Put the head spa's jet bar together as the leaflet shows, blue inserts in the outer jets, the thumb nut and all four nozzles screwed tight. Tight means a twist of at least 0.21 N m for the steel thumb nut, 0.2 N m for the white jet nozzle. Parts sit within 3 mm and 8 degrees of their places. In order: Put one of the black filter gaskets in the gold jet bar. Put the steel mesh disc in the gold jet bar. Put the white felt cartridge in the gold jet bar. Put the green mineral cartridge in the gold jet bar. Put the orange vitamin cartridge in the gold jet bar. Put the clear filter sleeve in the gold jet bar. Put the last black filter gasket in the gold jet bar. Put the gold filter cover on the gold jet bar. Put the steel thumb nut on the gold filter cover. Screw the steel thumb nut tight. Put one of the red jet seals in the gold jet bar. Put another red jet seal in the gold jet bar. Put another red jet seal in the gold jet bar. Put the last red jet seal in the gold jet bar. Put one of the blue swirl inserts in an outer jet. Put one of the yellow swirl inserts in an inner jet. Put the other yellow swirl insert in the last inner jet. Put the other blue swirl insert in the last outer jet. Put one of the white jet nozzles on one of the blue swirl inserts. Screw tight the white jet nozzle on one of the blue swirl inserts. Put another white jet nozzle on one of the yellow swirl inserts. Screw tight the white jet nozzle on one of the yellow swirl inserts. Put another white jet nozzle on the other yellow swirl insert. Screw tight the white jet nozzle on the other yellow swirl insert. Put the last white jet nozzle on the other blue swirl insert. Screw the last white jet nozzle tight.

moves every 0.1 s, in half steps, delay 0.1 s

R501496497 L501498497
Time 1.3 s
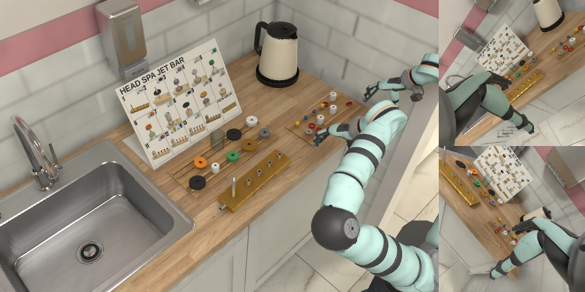C547 R625722494500600500423500564081t513490603i518589604m503589605e704700516 L578713440500600501577501436081t513510603i518411604m503410605e559684362

B502503499
B509510496
B517520492
B525529489
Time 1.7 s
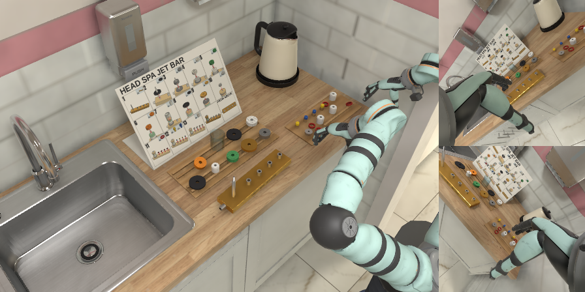C547 R623722494499600500424500565081t513490603i518589604m503589605e702700515 L576712441499600501576501435081t513510603i518411604m503410605e556684362

B532537486
B536542484
B539545482
R508496498 L508494498 B540546482
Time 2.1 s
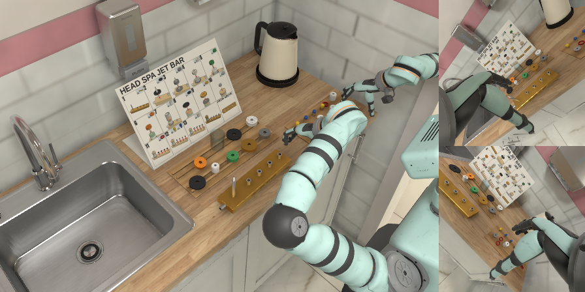C547 R601722493500600500427500569081t513490603i518589604m503589605e682700509 L551713442500600501573500431081t513510603i518411604m503410605e528684365

B538544483
B535540484
B530535486
B523527490
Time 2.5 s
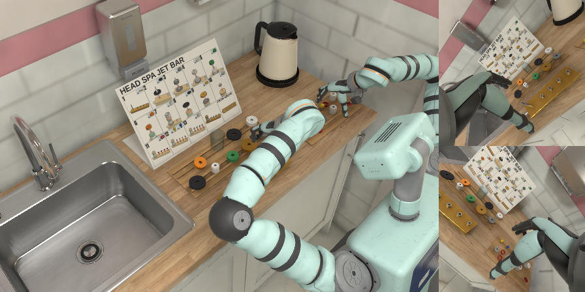C547 R585722492500600500431500572081t513490603i518589604m503589605e668700506 L532713444500600501569500428081t513510603i518411604m503410605e508684367

B515517494
B507508497
hold
hold
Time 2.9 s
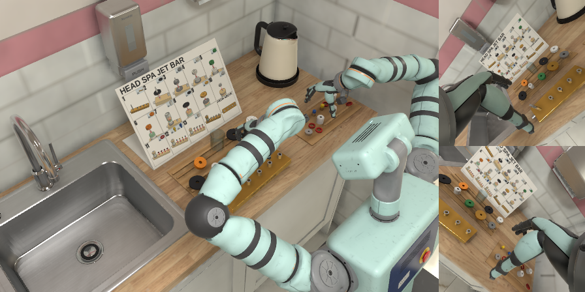C547 R578722493500600500432500573081t513490603i518589604m503589605e661700504 L525713445500600501568500427081t513510603i518411604m503410605e497684369

hold
hold
hold
hold
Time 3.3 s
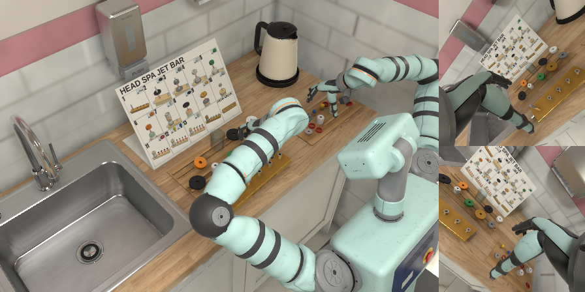C547 R579722493500600500432500573081t513490603i518589604m503589605e660700504 L526713445500600501568501427081t513510603i518411604m503410605e497684369

hold
hold
L493488483500498500500
L476482465500496500500
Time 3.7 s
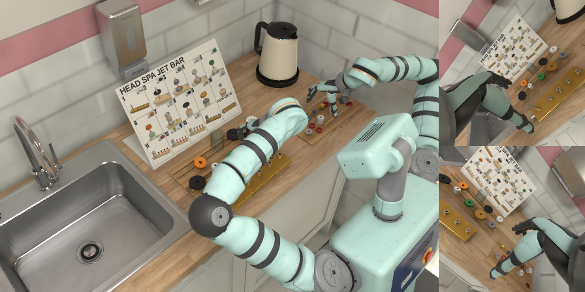C547 R579722493500600500432500573081t513490603i518589604m503589605e660700504 L525712444500600501569501427081t513510603i518411604m503410605e497684368

L460486445500492500500
L448494428500488500500
L443496420500488500500
L443496415500488500500
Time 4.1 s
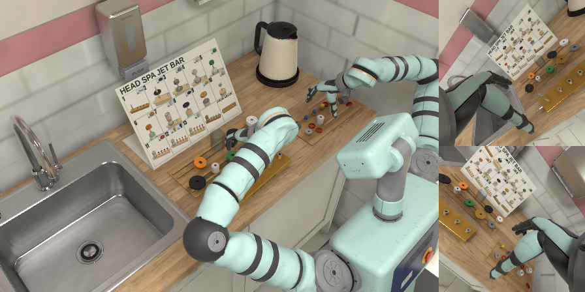C547 R579722493500600500432500573081t513490603i518589604m503589605e660700504 L514710430500600501574501433081t513510603i518411604m503410605e494687352

L442498418498486501500
L441500420498486501500
L441502420498486501500
L441502420498486501500
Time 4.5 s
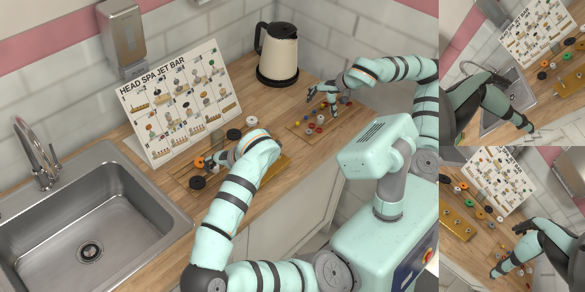C547 R579722493500600500432500573081t513490603i518589604m503589605e660700504 L503711414500600502579501439081t513510603i518411604m503410605e494693337

L440500419498488501500
L440500417498488501500
L437502416498486501500
R502498499 L436504419498486501500
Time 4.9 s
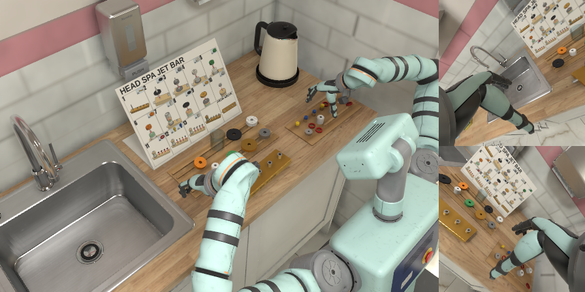C547 R579722493500600500432500573081t513490603i518589604m503589605e660700504 L487712394500600501586501448081t513510603i518411604m503410605e499704317

L439504420498488501500
L443502420498488501500
L445498419498486501500
L450496423498486501500
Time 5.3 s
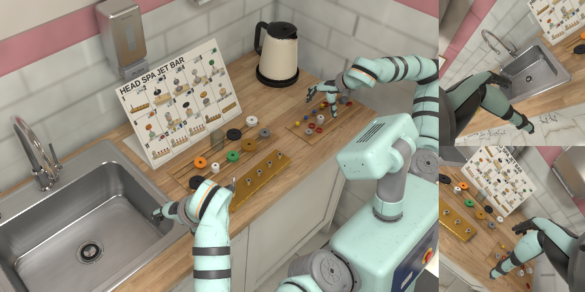C547 R579722493500600500432500573081t513490603i518589604m503589605e660700504 L475713379500600501590501455081t513510603i518411604m503410605e504710308

L456498433498488501500e516520480
L463500447499492503500e510520485
L480500472
L495498491
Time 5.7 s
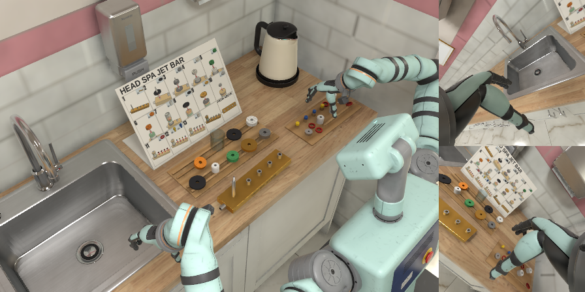C547 R579722493500600500432500573081t513490603i518589604m503589605e660700504 L466713366499600501593501462081t513510603i518411604m503410605e509715302

hold
hold
hold
hold
